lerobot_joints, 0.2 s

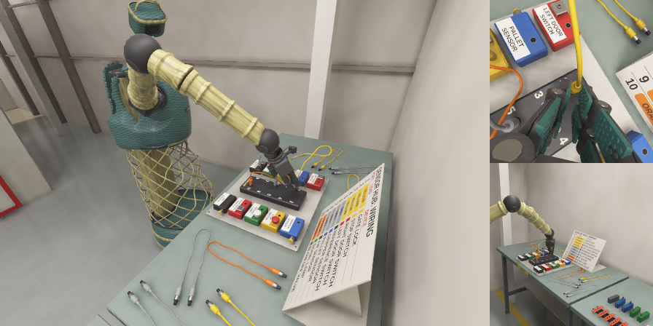R joints 138 43 2 87 -19 -28 -44, 839 -567 955, 43 18 -89, 40 -92 1, 13. Torso joints 636. Base. Camera 794 -1313 1510, -16 84 -52, 99 16 -5
{"j1.pos": 138.2, "j2.pos": 43.4, "j3.pos": 1.6, "j4.pos": 87.4, "j5.pos": -19.0, "j6.pos": -27.5, "j7.pos": -43.6, "grip.pos": 12, "t1.pos": 635.9, "forward.pos": 0.0, "left.pos": 0.0, "turn_left.pos": 0.0}

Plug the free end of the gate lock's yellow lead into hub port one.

{"j1.pos": 138.1, "j2.pos": 43.3, "j3.pos": 1.6, "j4.pos": 87.5, "j5.pos": -19.0, "j6.pos": -27.5, "j7.pos": -43.5, "grip.pos": 0, "t1.pos": 635.9, "forward.pos": -0.1, "left.pos": 0.1, "turn_left.pos": 0.0}
